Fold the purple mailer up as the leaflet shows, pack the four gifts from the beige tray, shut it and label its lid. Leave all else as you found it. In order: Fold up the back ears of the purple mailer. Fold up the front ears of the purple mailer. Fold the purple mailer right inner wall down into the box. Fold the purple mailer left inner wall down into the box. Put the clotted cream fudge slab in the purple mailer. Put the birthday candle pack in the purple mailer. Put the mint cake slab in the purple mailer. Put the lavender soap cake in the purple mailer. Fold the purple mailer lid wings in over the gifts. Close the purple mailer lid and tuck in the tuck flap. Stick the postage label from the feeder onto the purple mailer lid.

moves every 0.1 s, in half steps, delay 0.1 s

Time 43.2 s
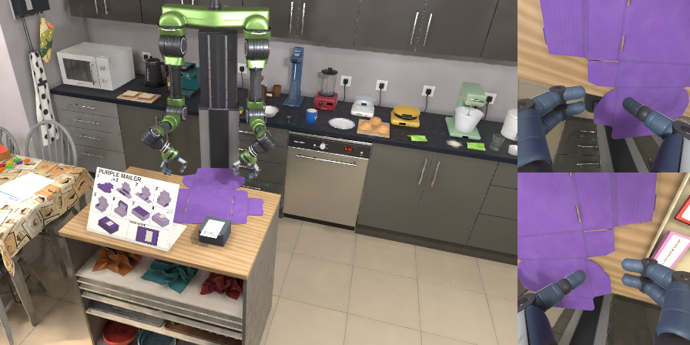C532 R394791709518598500402518501042t500470630i512529631m488529631e384741794 L484791707483599500401483501046t500533631i512470631m488470631e497741792

Rt500498500i500501500m500501500 Lt500498499i500500501m500500501
Ri500505502m500505502 Li500495502m500495502
hold
R502512500t500495502 L502512500
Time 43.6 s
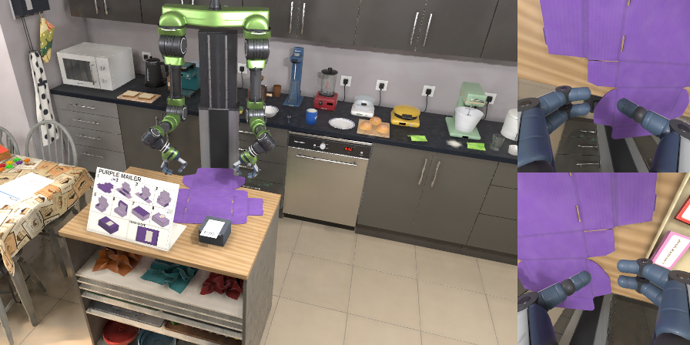C532 R394791709517598500402518501035t500474628i512526630m488526630e384741794 L484791707483599500401483501035t500527628i512474630m488474630e497741792

R506552493 L505552497
R509594486500498500500 L507592493500498500500
R509620484 L510620492
R509622484 L509622494
